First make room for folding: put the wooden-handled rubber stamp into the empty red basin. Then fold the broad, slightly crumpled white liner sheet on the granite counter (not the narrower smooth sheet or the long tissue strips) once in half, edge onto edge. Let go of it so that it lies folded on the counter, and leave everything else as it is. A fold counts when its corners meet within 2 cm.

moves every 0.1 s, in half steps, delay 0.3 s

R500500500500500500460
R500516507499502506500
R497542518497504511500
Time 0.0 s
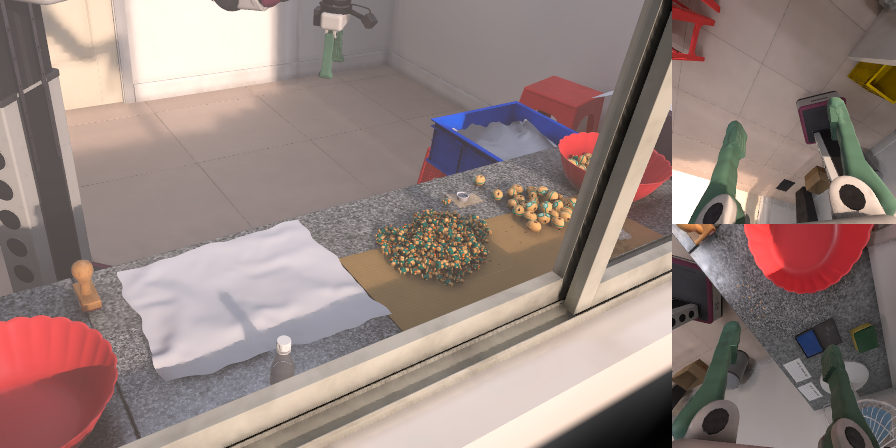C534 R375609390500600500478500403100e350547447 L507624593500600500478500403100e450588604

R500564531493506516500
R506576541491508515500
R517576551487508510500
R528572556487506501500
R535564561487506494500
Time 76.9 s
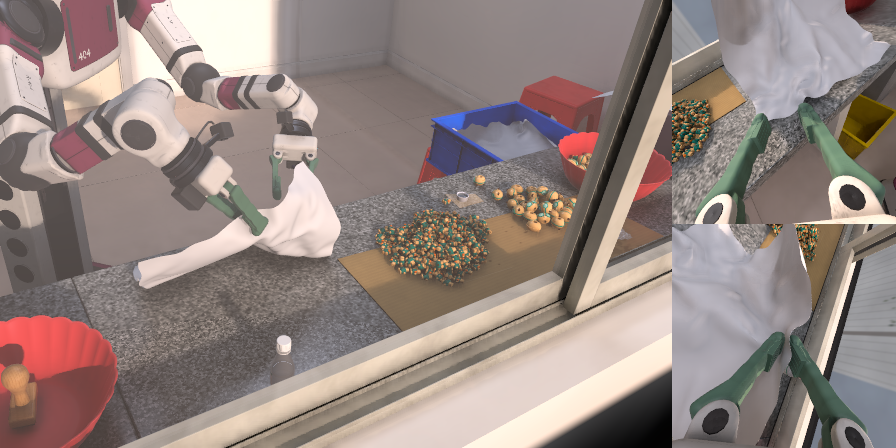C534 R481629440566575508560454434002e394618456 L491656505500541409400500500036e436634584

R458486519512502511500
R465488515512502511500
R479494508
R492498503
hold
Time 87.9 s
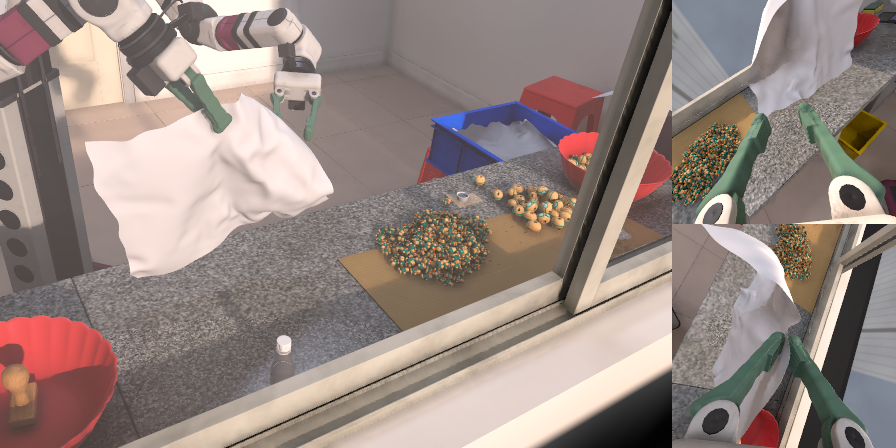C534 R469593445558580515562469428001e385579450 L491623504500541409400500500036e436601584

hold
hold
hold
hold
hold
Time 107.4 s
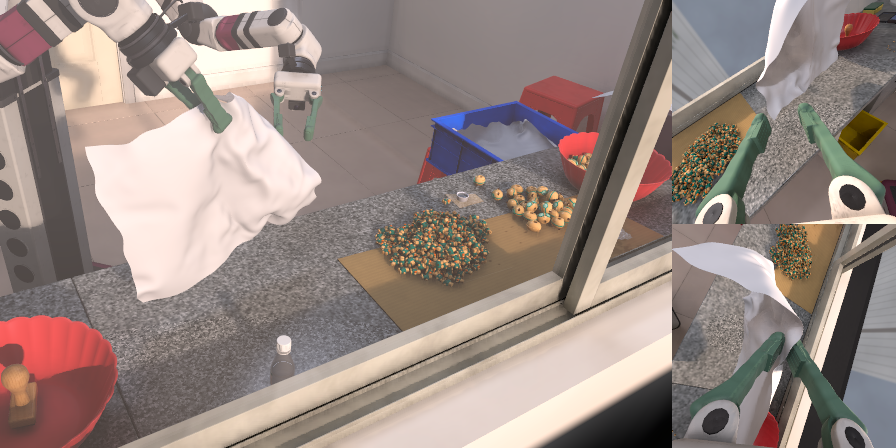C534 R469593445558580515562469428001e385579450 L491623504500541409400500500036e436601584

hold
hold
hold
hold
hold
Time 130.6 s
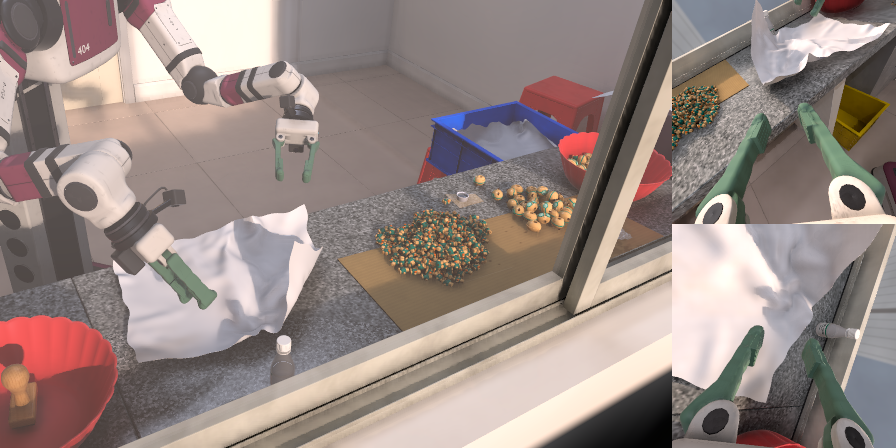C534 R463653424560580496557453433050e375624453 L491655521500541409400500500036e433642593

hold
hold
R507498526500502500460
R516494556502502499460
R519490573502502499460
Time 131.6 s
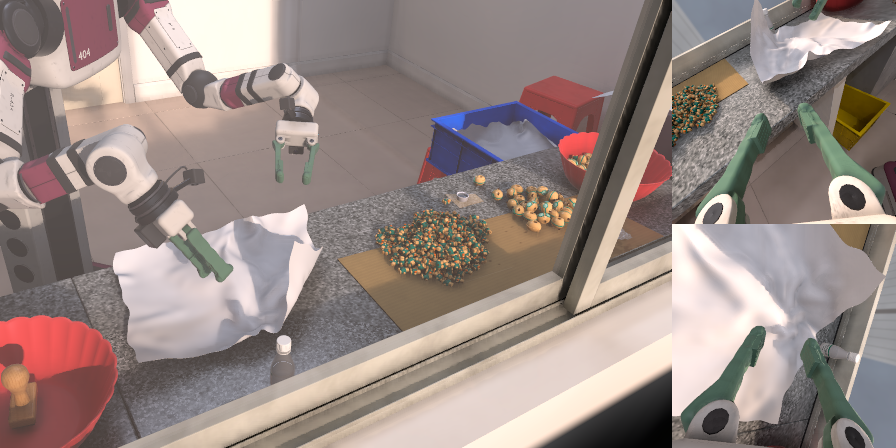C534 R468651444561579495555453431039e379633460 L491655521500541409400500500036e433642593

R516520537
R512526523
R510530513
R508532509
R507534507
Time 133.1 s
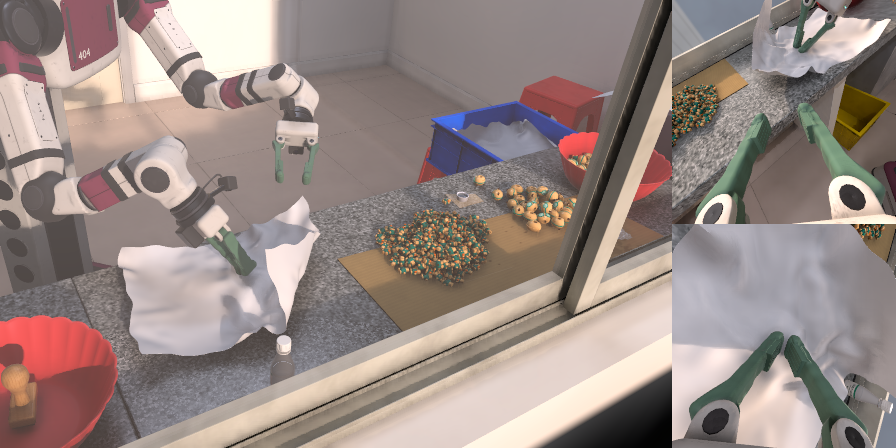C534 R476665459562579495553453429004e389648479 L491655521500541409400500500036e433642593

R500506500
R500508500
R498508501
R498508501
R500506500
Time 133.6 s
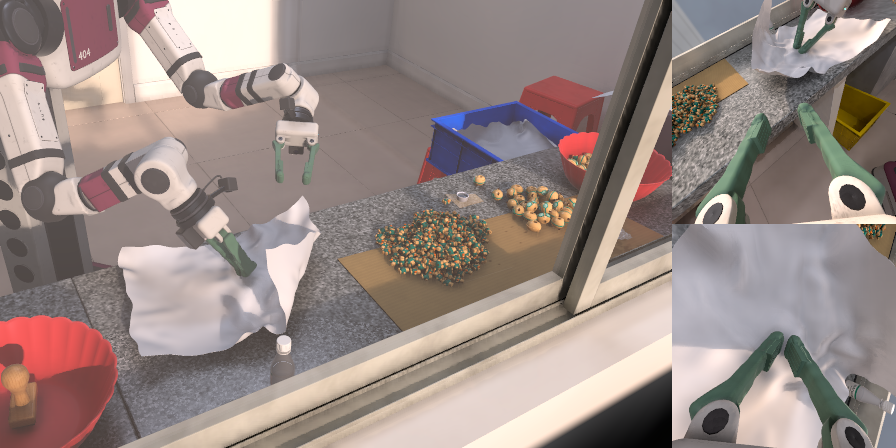C534 R476666459562578495553453429004e389648480 L491655521500541409400500500036e433642593

R500506500
R500508500
R500510500
R500500500
hold
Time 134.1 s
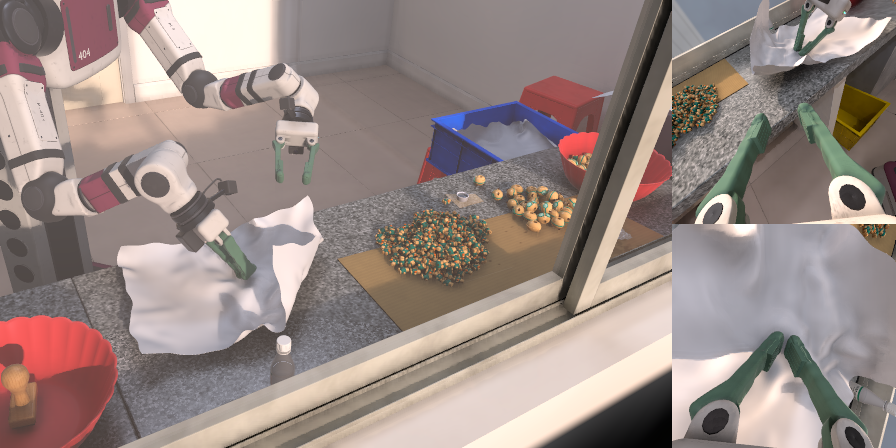C534 R476668460562578495553453429004e388649480 L491655521500541409400500500036e433642593

hold
hold
hold
hold
hold
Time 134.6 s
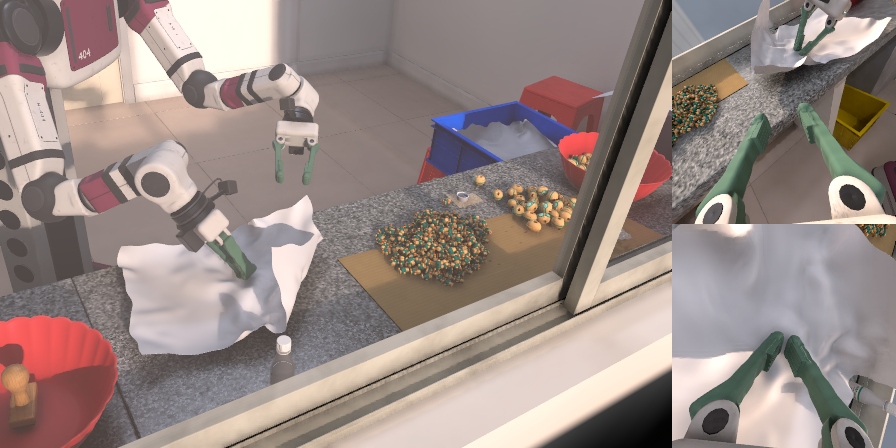C534 R476667460562578495553453429004e388649480 L491655521500541409400500500036e433642593

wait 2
R500502500
R498504501
R490504511
R485504521500498500500
R481504526
R480504529500500500500
R480504529
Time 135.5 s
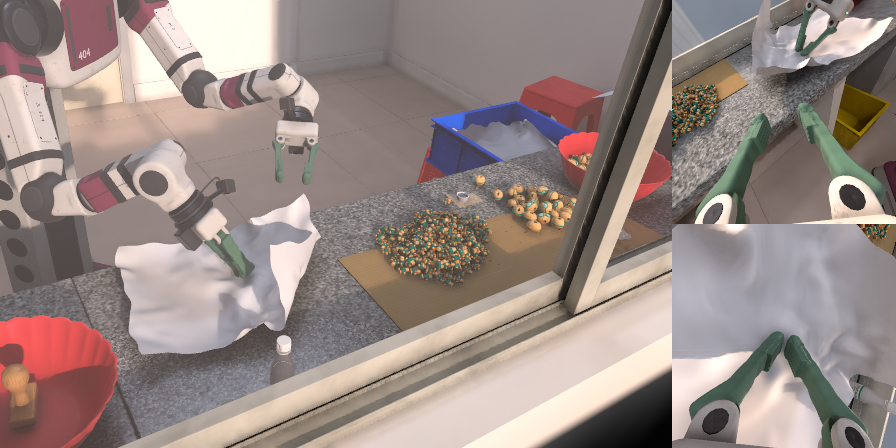C534 R474668462562578495553453430004e387650482 L491655521500541409400500500036e433642593

R480504529
R480504529
R479504527
R481504526
R484504524
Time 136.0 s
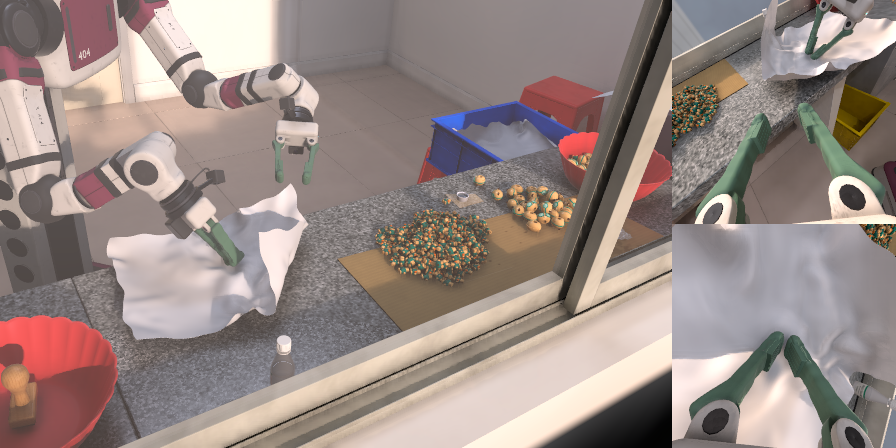C534 R469668469562578494553452430004e383655488 L491655521500541409400500500036e433642593

R490504514
R496504505
hold
hold
hold
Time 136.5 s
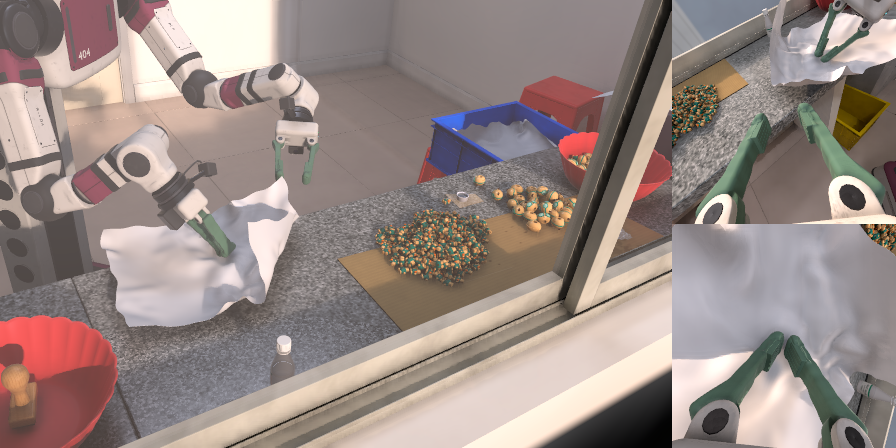C534 R465668474562578494553452430004e381657493 L491655521500541409400500500036e433642593

L500474500500504500500
L499448498500508500500
L500432496500510500500
L497426488500512500500
L491444463500514500500
L486470436500514500500
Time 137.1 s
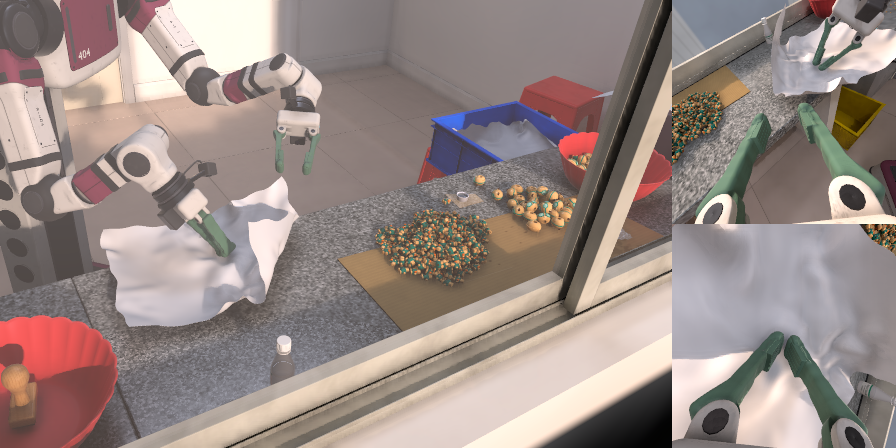C534 R465668474562578495553453430004e382657493 L491646520496541409400500505036e437639593

L484492421500514500500
L485508422500512500500
L488520439500508500500
L493530458
L496538474500498500500
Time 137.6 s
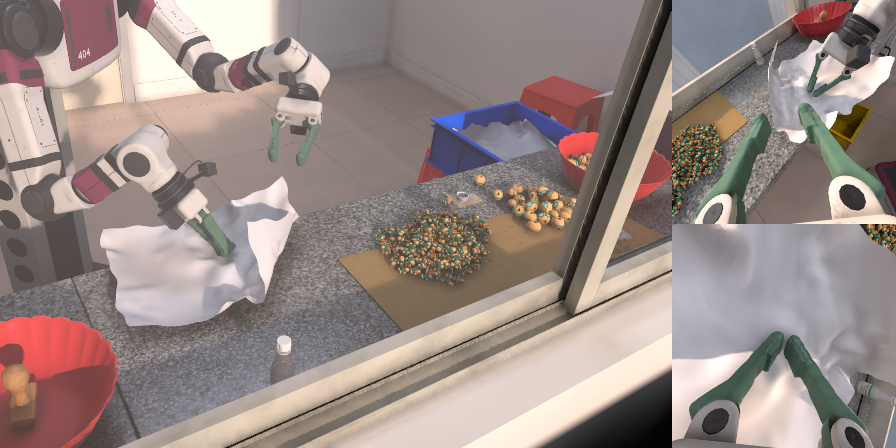C534 R465668474562578495553453430004e382657493 L487638504484541410402500518036e442626584

L499542487500494500500
L501544494500492500500
L500544496500492500500
L500542496502492499500
L502542496502492499500
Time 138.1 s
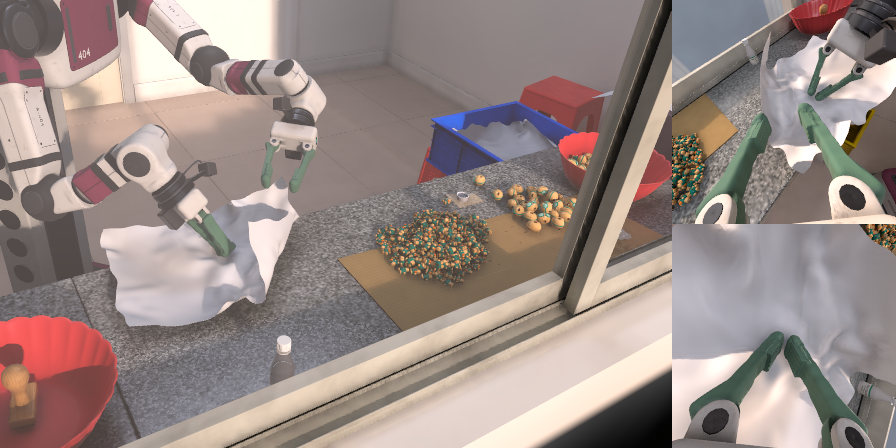C534 R465668474562578495553453430004e382657493 L486648497485540410401500516036e441624580

L502542496500492500500
L501542497500494500500
L501540497500494500500
L501536497500494500500
L501522497
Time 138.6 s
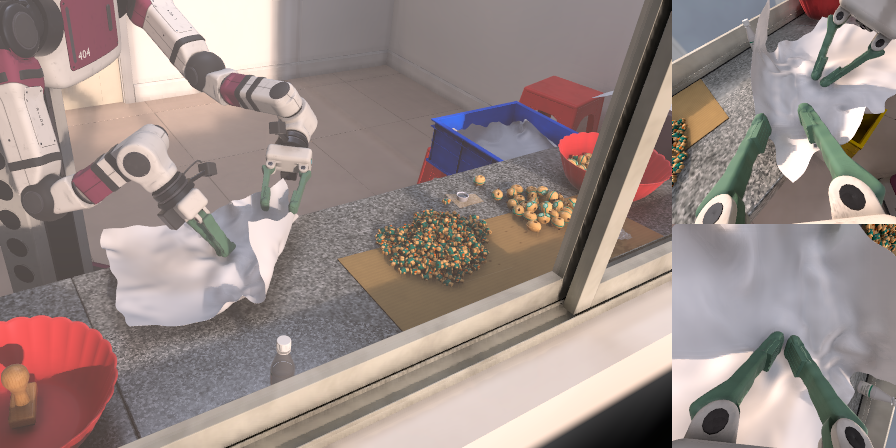C534 R465668474562578495553453430004e382657493 L486660496491541409400500510036e439626579

hold
hold
L501500502
hold
hold
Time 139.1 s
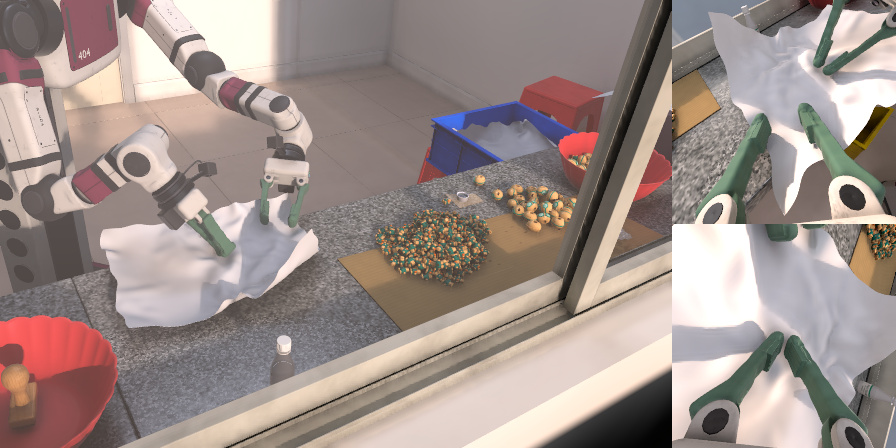C534 R465668474562578495553453430004e382657493 L486664496493541409400500507036e439626579

hold
hold
L502504499
L502506499
L500508500
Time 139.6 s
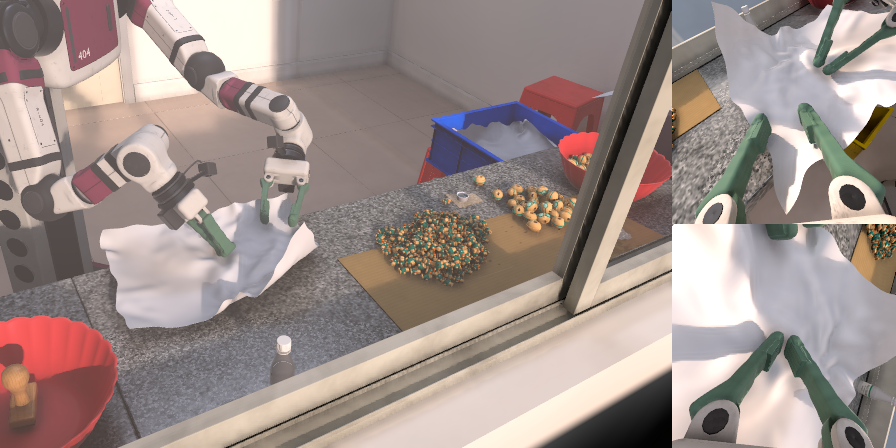C534 R465668474562578495553453430004e382657493 L486664496493541409400500507036e439626579

L500508500
L502508499
L502506499
L500508500
L500508500
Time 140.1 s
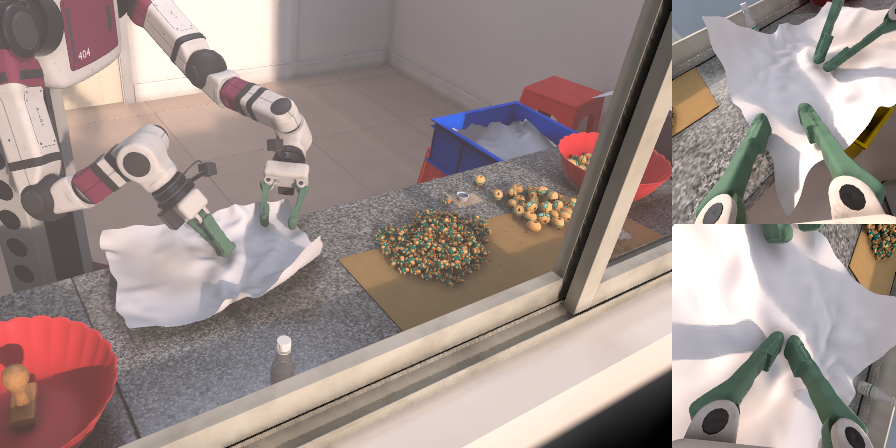C534 R465668474562578495553453430004e382657493 L486666496493541409400500507036e440625579

R502500499 L502500499
hold
L500502500
hold
R500502500
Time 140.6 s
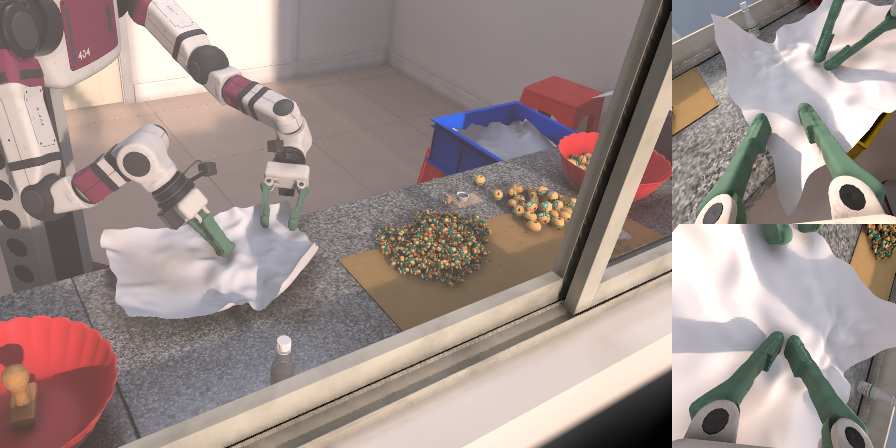C534 R465667474562578495553453430004e382657493 L486666496493541409400500507036e441622578

hold
hold
hold
hold
hold
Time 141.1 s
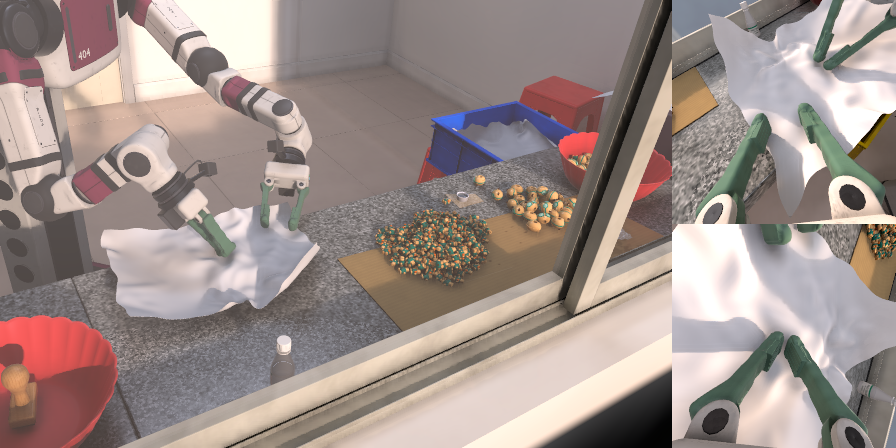C534 R466668474562578495553453430004e382657493 L486667496494541409400500507036e440623579

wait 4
L499504498
R499500498 L497506499
R494500487
R488500477
R486502473
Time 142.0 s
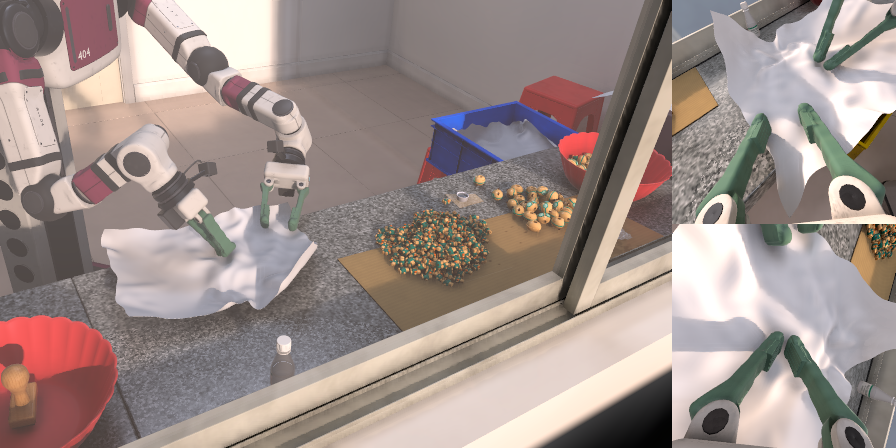C534 R465667474562578495553453430004e382657493 L486667496494540409400500507036e441623578

R483504473
R485502472
R485500472
R485500472
R486500473
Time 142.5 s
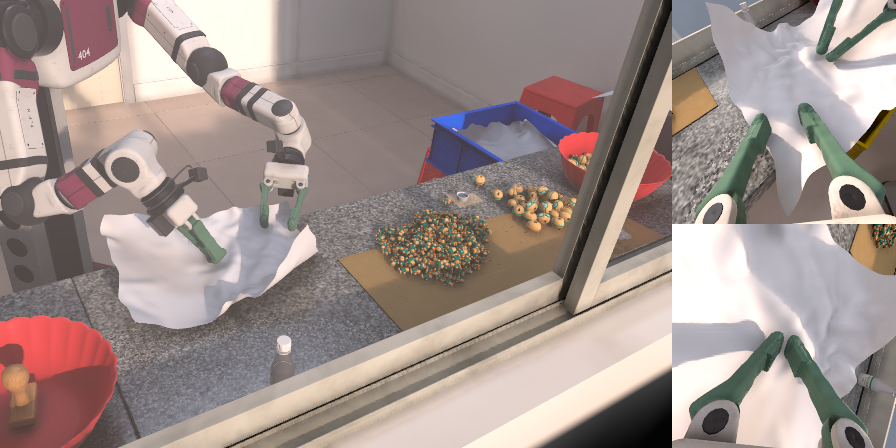C534 R461667467562578495553453430004e375654484 L486667496494540409400500507036e440623579

R487502475
R486502478
R492500486
hold
hold
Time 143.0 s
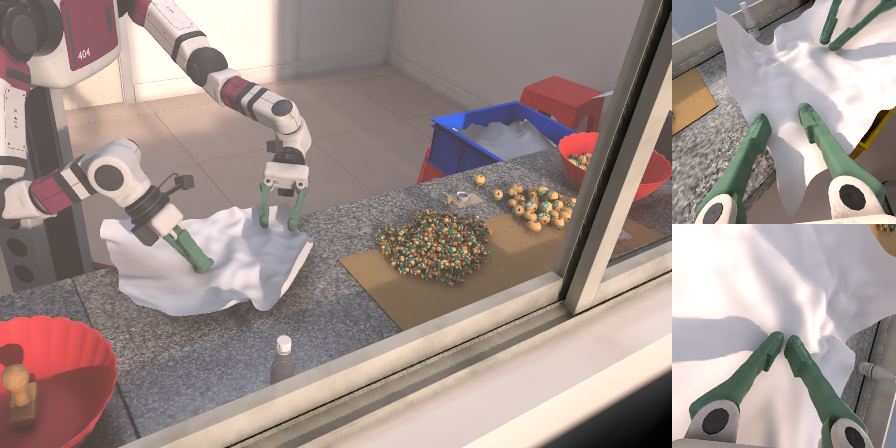C534 R457667460562578495553453430004e368650475 L486667496494540409400500507036e440623579

R502502499 L500506500
hold
hold
hold
hold
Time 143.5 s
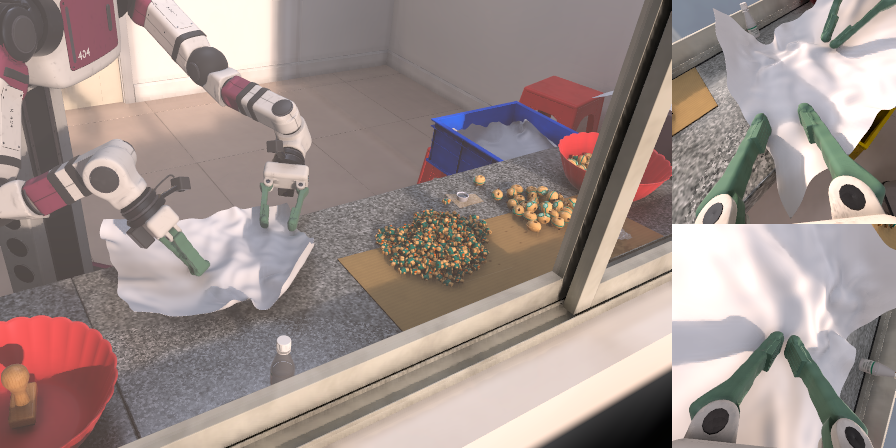C534 R457667460562578495553453430004e367649474 L486667496494540409400500507036e441623578

hold
R503502498
hold
hold
hold
hold
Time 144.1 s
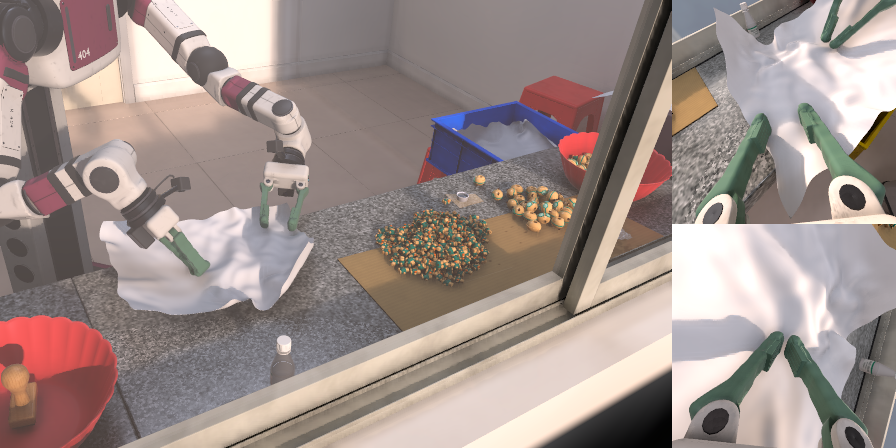C534 R457668460562578495553453430004e367649474 L486667496494540409400500507036e441623578

hold
hold
hold
hold
hold
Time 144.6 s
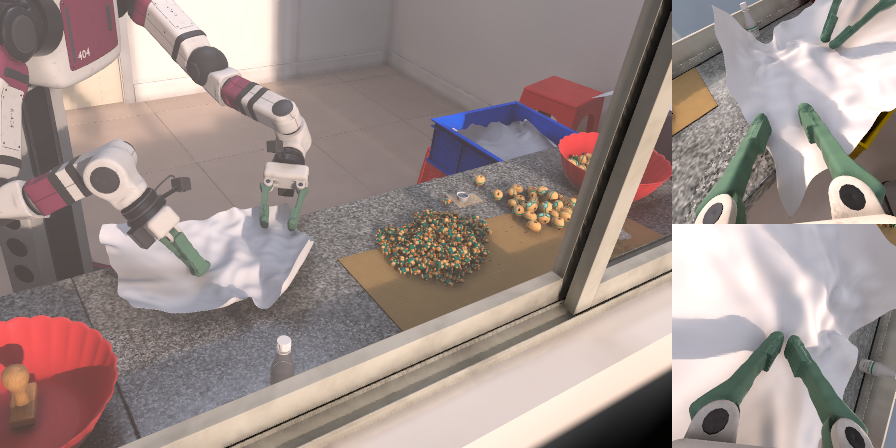C534 R457668460562578495553453430004e367649474 L486667496494540409400500507036e441623578

hold
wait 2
R504498500
R517480501497500499500
R533462501495500496500
R548446501495500496500
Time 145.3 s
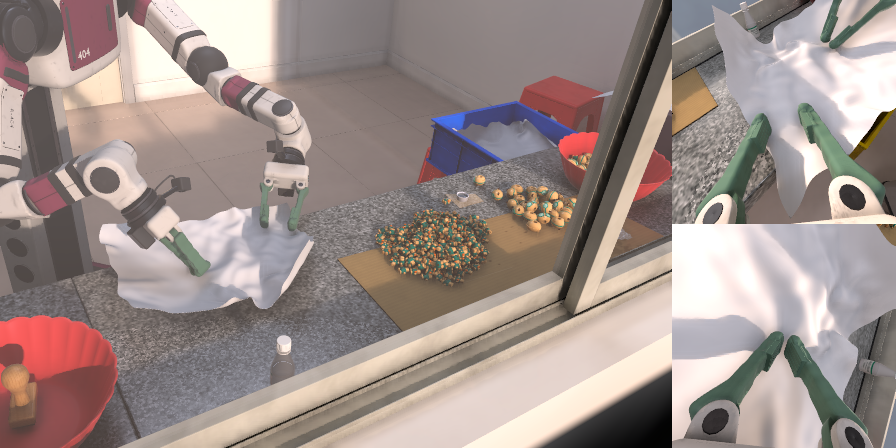C534 R457667460562578495553453430004e368649474 L486667496494540409400500507036e441623578

R555440501495500496500
R563446499492500495500
R570458495491500494500
R575472491491500494500
R575482489492500495500
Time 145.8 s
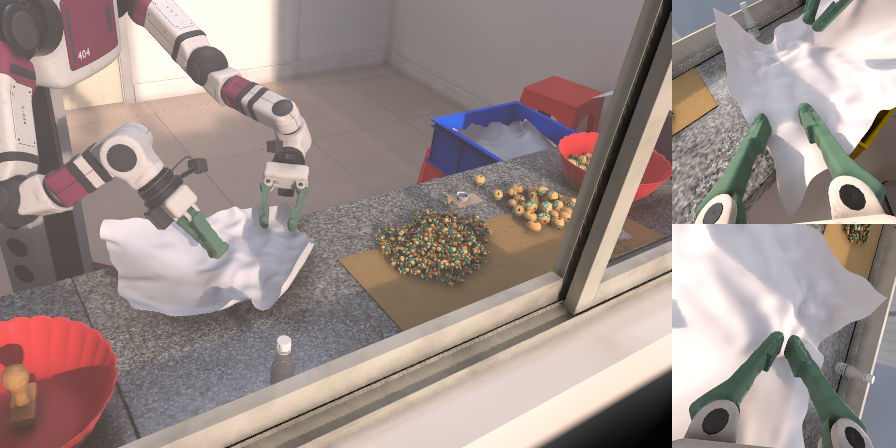C534 R468655460565576491552448432004e384647474 L486667496494540409400500507036e441623578

R577488488492500495500
R574492487491500494500
R561502488494500494500
R549512491
R540522492
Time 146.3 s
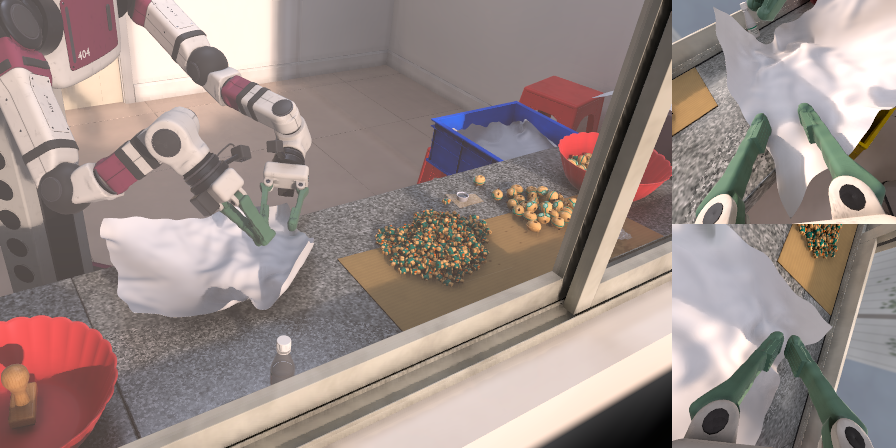C534 R486648458568572487550441436004e400642479 L486667496494540409400500507036e441623578

R534528491
R531532493
R529532494499500498500
R524532492
R519530493
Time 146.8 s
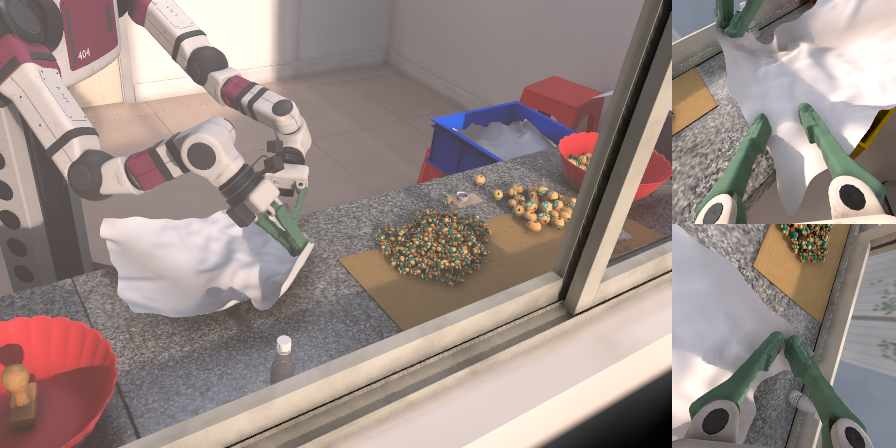C534 R500652455570570485549439438004e410638484 L486667496494540409400500507036e441623578

R514530496
R511528498
R510526496
R510526496
R508526497
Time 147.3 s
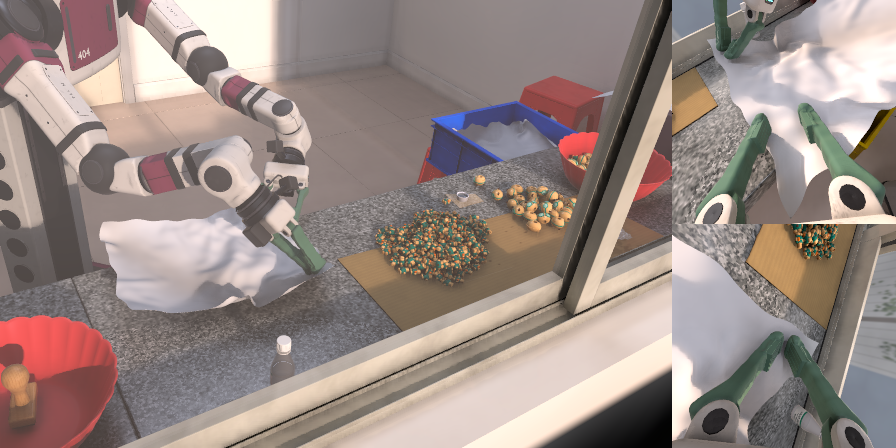C534 R506660454570570485548438438004e413637487 L486667496493540409400500507036e441623578

R508524497
hold
R502506499
hold
hold
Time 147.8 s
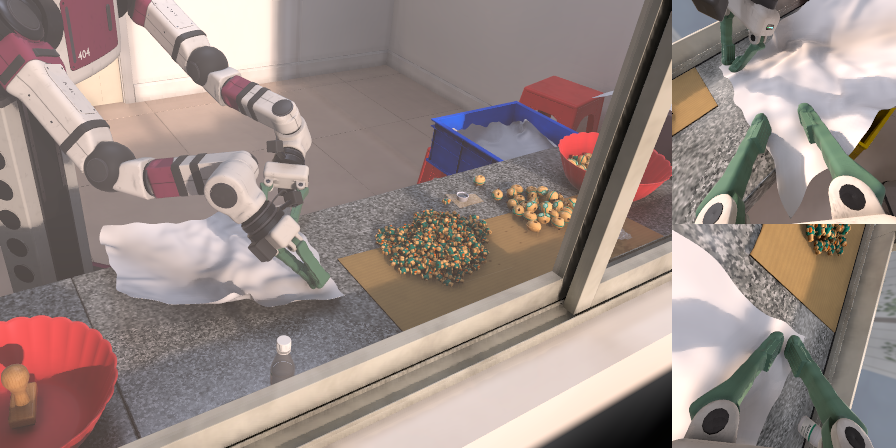C534 R508666454570570485548438438004e414636488 L486667496494540409400500507036e441623578

hold
hold
hold
R500498500
R490478499
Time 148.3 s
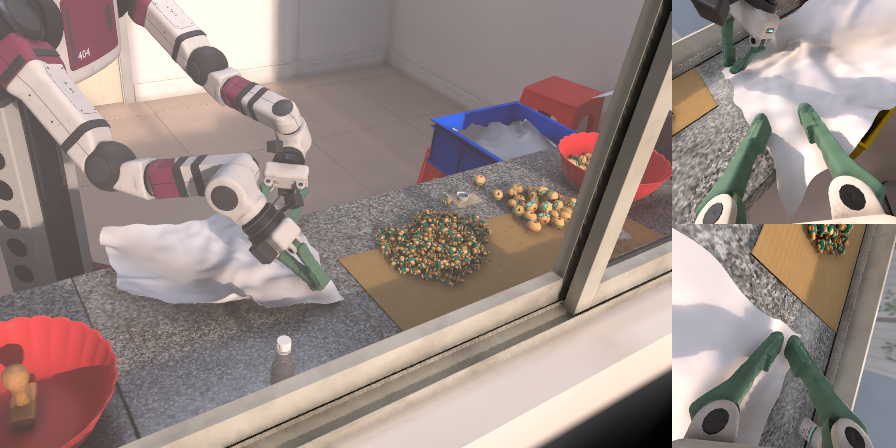C534 R508666454570570485548438438004e414636488 L486667496493540409400500507036e441623578

R479456497
R471440495
R465432493
R457434491
R447440486499502503500
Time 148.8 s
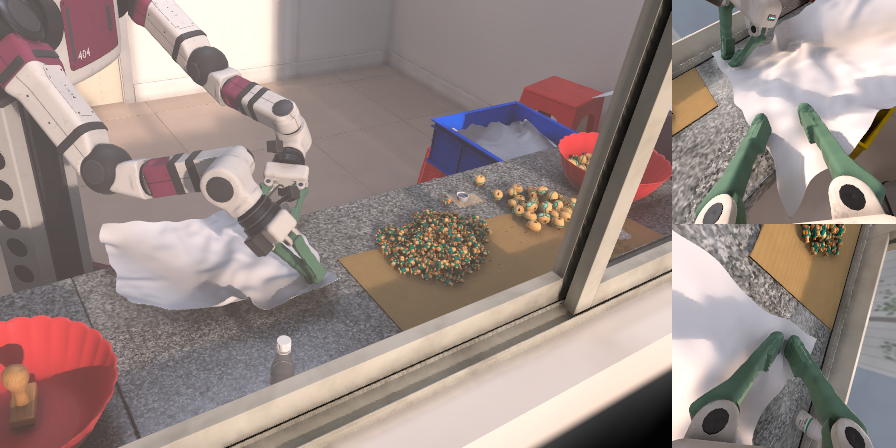C534 R504659453570570485548438438004e411638485 L486667496493540409400500507036e441623578

R431458477496508509500
R418476471493516516500
R410488464493520519500
R406496462493520519500
R405498460493518519500
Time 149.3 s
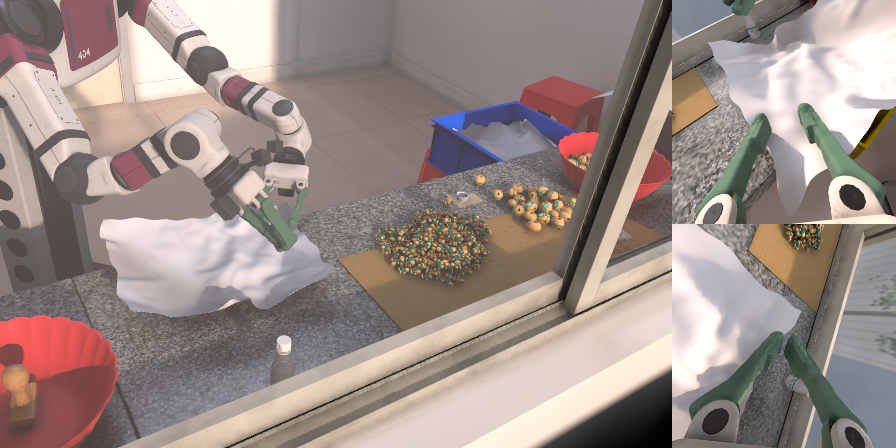C534 R491645450568571482548438437004e404638477 L486667496493540409400500507036e441623578

R403498461493518519500
R403498461492520517500
R407496464493520516500
R425498471495514515500
R449498478496510512500
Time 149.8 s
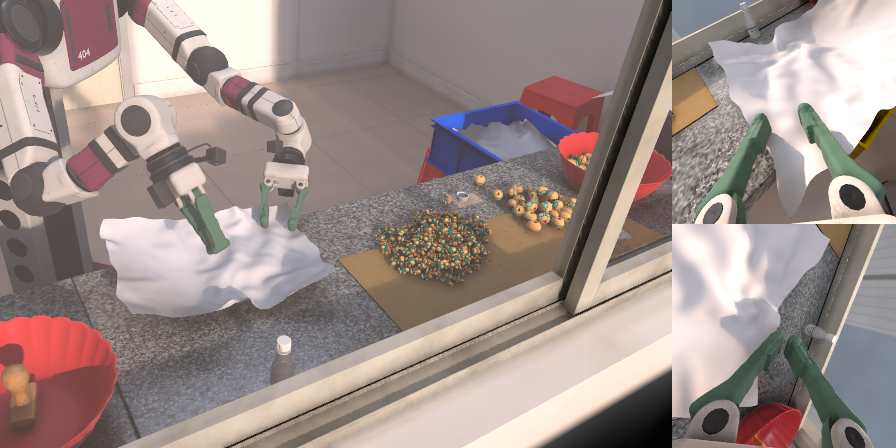C534 R465643441551579465546441434004e390638468 L486667496493540409400500507036e441623578

R473500486
hold
hold
hold
R506512506507494496500
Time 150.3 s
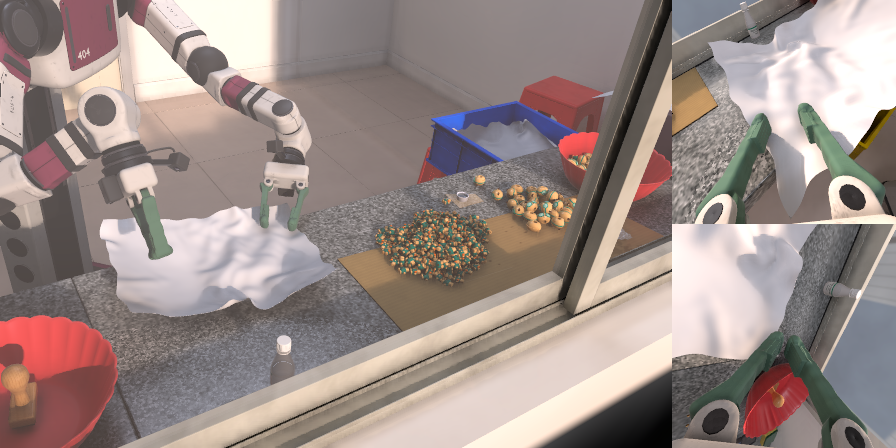C534 R447642434538581456544442431004e376633459 L486667496493540409400500507036e441623578

R511524514514488492500
R514532519519482488500
R517538524521478485500
R517540527523478484500
R516540526523478484500
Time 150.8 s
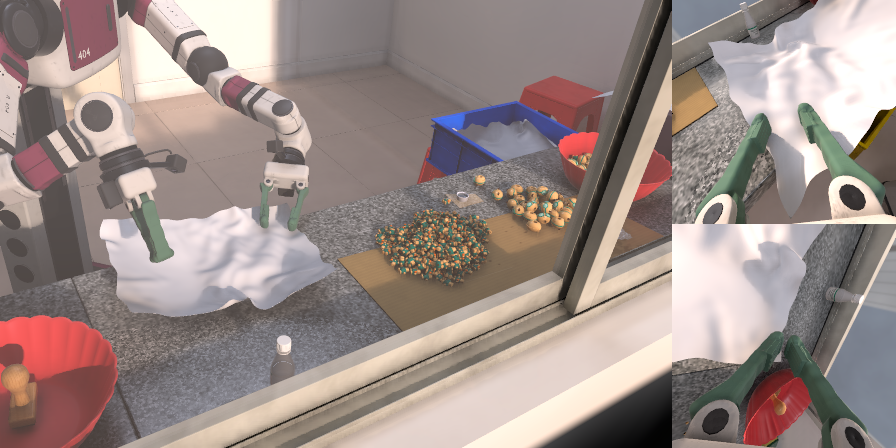C534 R449645436544582464546445430004e370631457 L486667496494540409400500507036e441623578

R514534522521478485500
R509528515518482487500
R506526510511490491500
R504526507
R504526502
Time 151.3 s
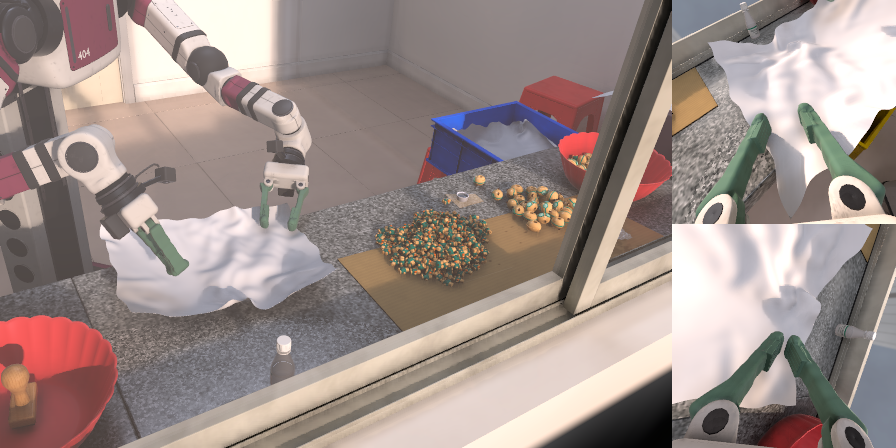C534 R452655443560579490552452430004e360629455 L486667496493540409400500507036e441623578

R503528501 L501502502
R503528501 L503484512500502500500
R500528500 L503460524500506500500
R498526501 L504440533500508500500
R498522501 L503432538500510500500
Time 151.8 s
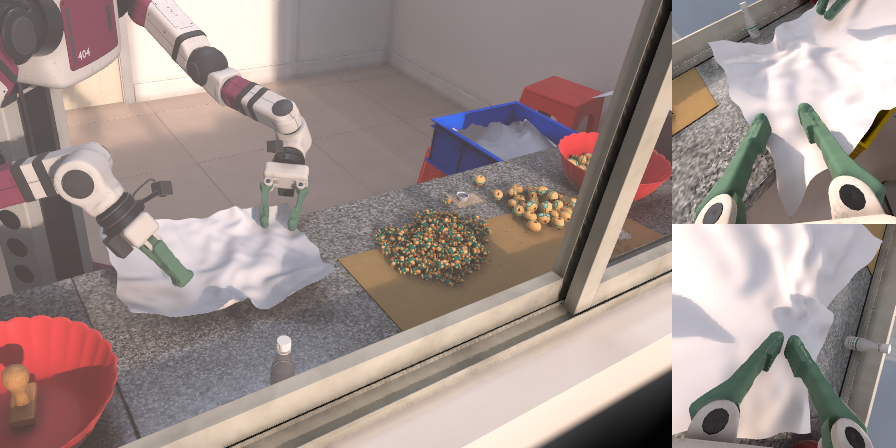C534 R453662444563578495553453430004e360634459 L486666496493541409400500508036e439626580

R500514500 L503430538500512500500
L503434536499510503540
L503452528500502512540
L503472520504494521540
L503484512505488527540
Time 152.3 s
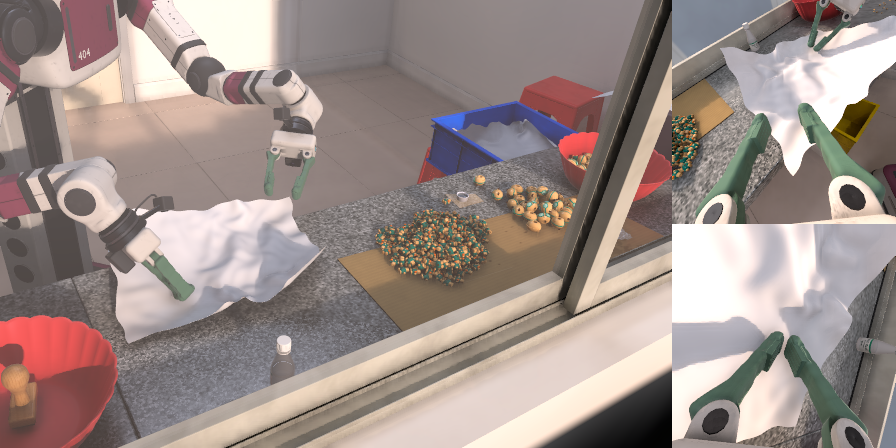C534 R453668444563578495553452430004e360638462 L487650506486541410401500515036e440630585

L500490507505484530540
L500494507506482532539
L500494507507482531500
L501496506507482531500
L501496506506482532500
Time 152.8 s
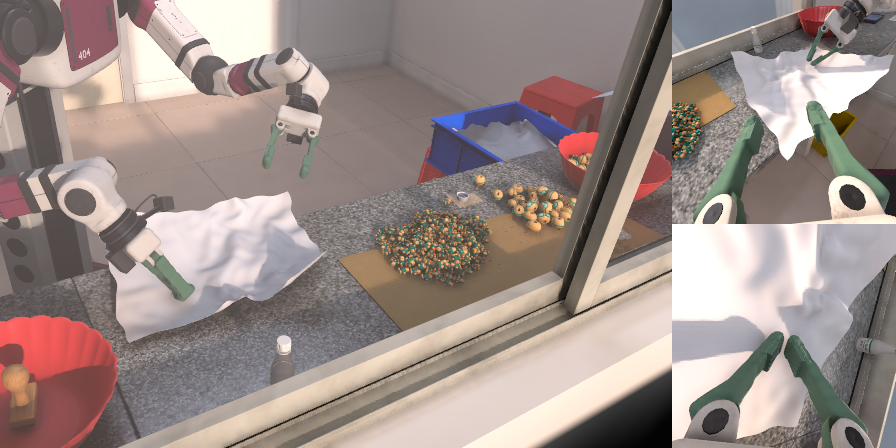C534 R453668444563578495553453430004e360638462 L487644510486541410403477505064e440632587

L501494506506482532500
L500496507507482531500
L500496507507484531500
L500496507506484532500
L501496506507482531500
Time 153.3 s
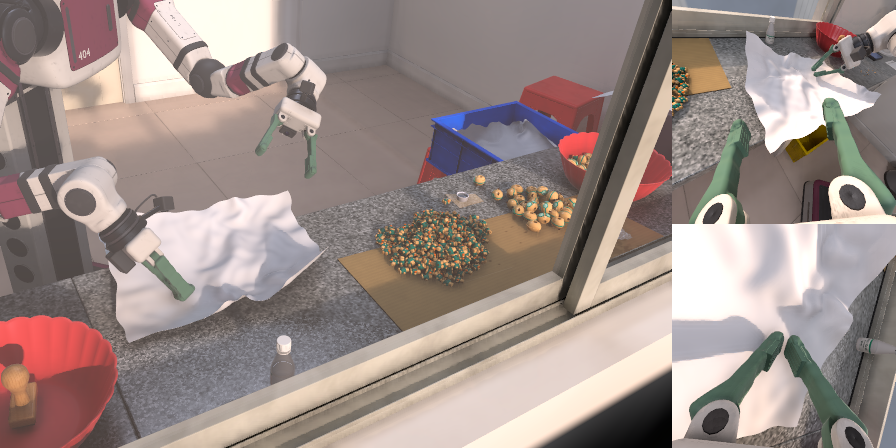C534 R453668444563578495553453430004e360638462 L488642513489543411415449486090e439633588

L500498507507482531500
L500496507507482531500
L500498507507482531500
L501498506507482531500
L500496507506482532500
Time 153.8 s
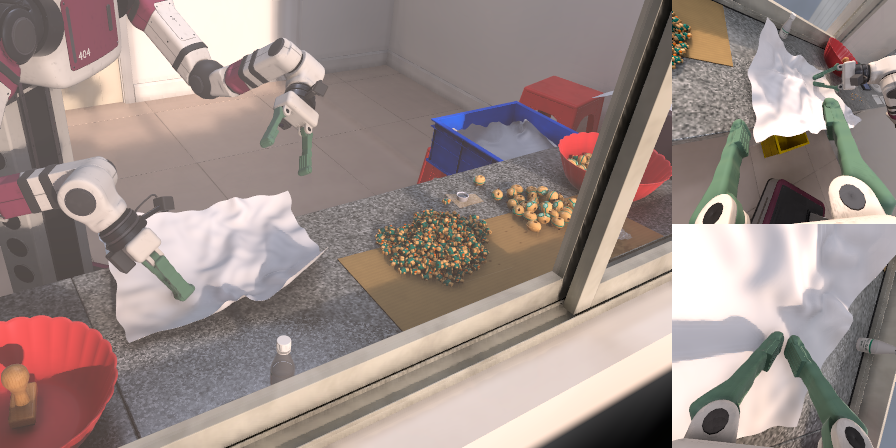C534 R453668444563578495553453430004e360638462 L487641515490546412437428469090e439634588

L500496507506482532500
L500498507507482531500
L501496506506482529500
L500496507507482531500
L500498507507484531500
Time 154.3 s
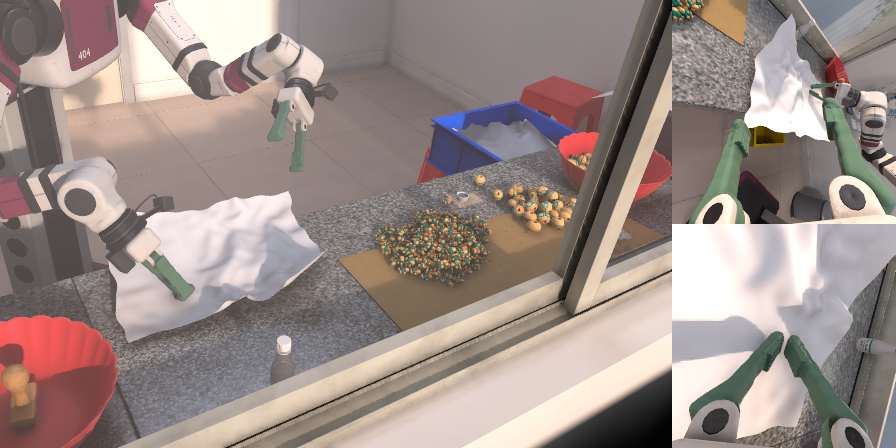C534 R453668444563578495553453430004e360638462 L487640517491549413468416456090e439634588

L500498507507484531500
L500498507506482532500
L500496507506482532500
L500496507507482531500
L500496507506482529500
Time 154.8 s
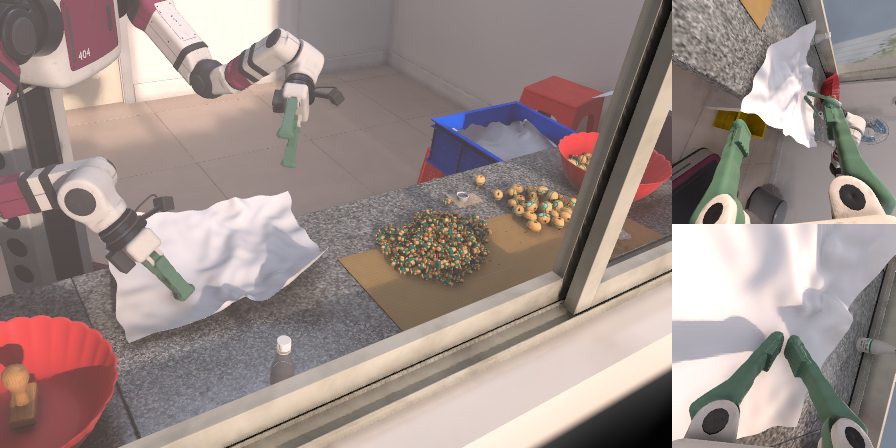C534 R453668444563578495553453430004e360638462 L487639519491552415502415447090e440633589

L500498504505486523500
L500500504503492517500
L499500503503496508500
L500500500
hold
